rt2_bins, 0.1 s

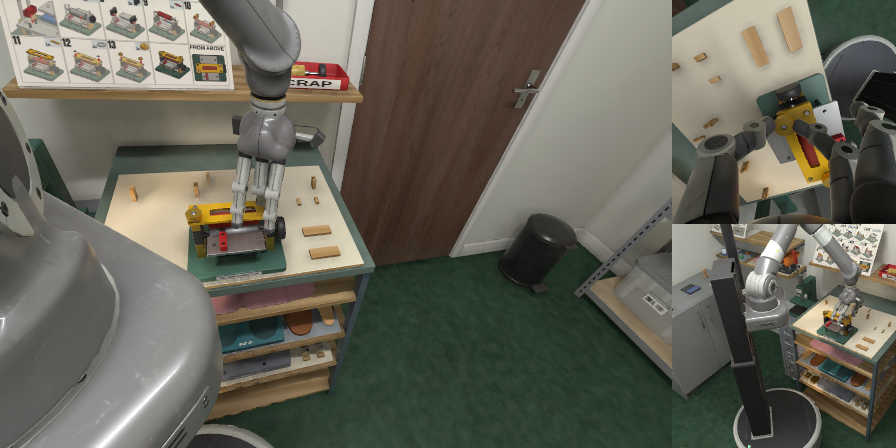R 518 134 955, 0 0 -100, -95 -32 0, 22, tips 0 -24 175, 30 95 176, 0 22 177, -30 98 175. Base. Camera 65 -191 1374, 70 26 -66, 45 -88 13

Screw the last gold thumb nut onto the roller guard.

0 128 128 128 128 128 87 243 128 128 128 128 128 128 128 128 128 128 128 128 128 128 128
